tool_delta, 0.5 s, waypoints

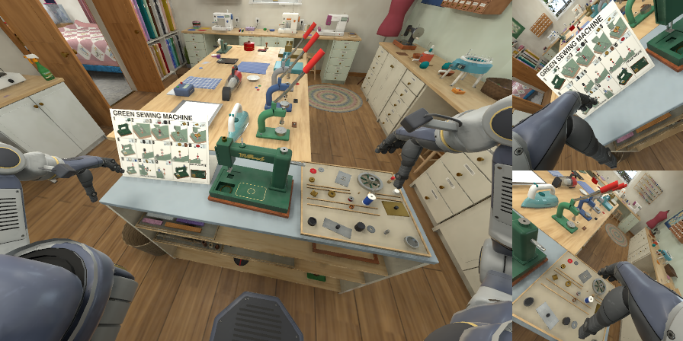R 333 307 294, 0 100 -1, 15 1 99, 96, tips 15 -12 123, 21 106 124, 4 106 125, -13 107 122, -28 104 102. L -482 445 339, 0 100 -1, -15 0 -99, 96, tips 15 12 123, 21 -106 124, 4 -106 125, -13 -107 122, -28 -104 102. Base. Head 8 48. Camera 626, 0 75 67, 100 0 0

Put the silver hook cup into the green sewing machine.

R495497500500501500500 L505503497500499500500 B502502500
